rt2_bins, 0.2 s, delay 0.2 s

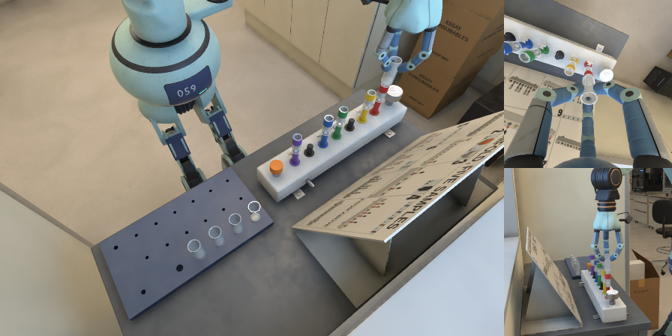R 466 314 185, 2 2 -100, 17 99 2, 18, tips 0 -15 146, 15 9 145, -15 9 146. Base. Camera 746 -203 592, -48 27 -83, 56 83 -5

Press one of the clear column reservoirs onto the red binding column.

0 128 128 124 128 128 128 250 128 128 128 128 128 128 128 128 128 128 128 128
